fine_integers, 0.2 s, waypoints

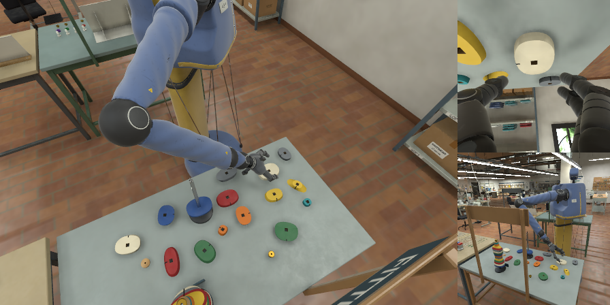R 506 -456 74, 49 48 -73, -61 79 10, 99, tips 0 -62 177, 15 60 178, -15 60 178. Base. Camera 477 -1096 1076, -16 55 -82, 96 27 -1
50564,-45557,7360,-7379,23148,4292,9908,0,-6170,17674,1517,5965,17802,-1517,6013,17798,0,0,0

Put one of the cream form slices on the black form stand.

50873,-45140,5892,-7317,23229,4185,9890,0,-6222,17664,1517,5977,17799,-1517,6051,17797,-1,-1,-2
